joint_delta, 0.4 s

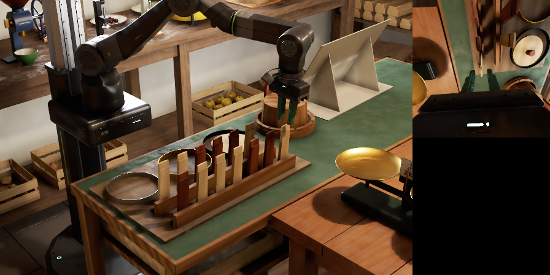R joints -22 64 31 1 90 110, 736 207 184, -9 -1 -100, -100 -3 9, 27. Torso joints 496. Base. Camera 1838 -976 936, -70 56 -45, 64 77 -4

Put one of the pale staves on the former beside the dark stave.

R500505513501480497500 B500500500
